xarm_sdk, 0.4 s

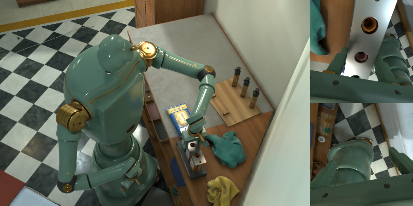R 301 -170 763, 0 0 -100, 0 -100 0, 110. L 453 117 952, 0 0 -100, -55 -83 0, 56. Base. Camera 873 -654 2423, -39 46 -79, 77 63 -2
right.set_servo_cartesian([300.8, -169.6, 763.3, 180.0, 0.1, 0.0])
right.set_gripper_position(850)
left.set_servo_cartesian([452.8, 116.8, 952.5, 179.9, 0.2, -33.7])
left.set_gripper_position(430)
base.move(0.0, 0.0, 0.0)

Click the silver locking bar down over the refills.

right.set_servo_cartesian([300.5, -169.6, 763.6, 180.0, 0.1, 0.0])
left.set_servo_cartesian([452.4, 117.5, 950.2, 179.9, 0.2, -33.7])
left.set_gripper_position(352)
base.move(0.0, -0.1, 0.0)
